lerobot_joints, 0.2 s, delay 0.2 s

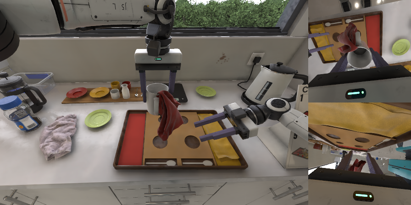R joints 33 62 -36 92 131 -74 99, 443 -201 81, 1 91 -41, -100 0 0, 56. L joints 121 -4 -114 57 -50 87 51, 509 -35 199, 0 0 -100, 5 100 0, 78. Torso joints 335. Base. Head -3 39. Camera 156 -5 465, 78 -4 -63, -5 -100 0
{"right_j1.pos": 33.4, "right_j2.pos": 61.8, "right_j3.pos": -35.8, "right_j4.pos": 91.7, "right_j5.pos": 131.0, "right_j6.pos": -74.4, "right_j7.pos": 98.7, "right_grip.pos": 44, "left_j1.pos": 120.9, "left_j2.pos": -4.4, "left_j3.pos": -114.3, "left_j4.pos": 57.2, "left_j5.pos": -50.1, "left_j6.pos": 87.0, "left_j7.pos": 51.2, "left_grip.pos": 61, "t1.pos": 334.9, "forward.pos": 0.0, "left.pos": 0.0, "turn_left.pos": 0.0, "pan.pos": -3.0, "tilt.pos": 39.0}

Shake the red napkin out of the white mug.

{"right_j1.pos": 33.4, "right_j2.pos": 61.8, "right_j3.pos": -35.8, "right_j4.pos": 91.7, "right_j5.pos": 131.0, "right_j6.pos": -74.3, "right_j7.pos": 98.7, "right_grip.pos": 44, "left_j1.pos": 120.9, "left_j2.pos": -4.4, "left_j3.pos": -114.2, "left_j4.pos": 57.1, "left_j5.pos": -50.1, "left_j6.pos": 87.1, "left_j7.pos": 51.1, "left_grip.pos": 53, "t1.pos": 335.0, "forward.pos": -0.1, "left.pos": 0.1, "turn_left.pos": 0.0, "pan.pos": -3.1, "tilt.pos": 39.0}
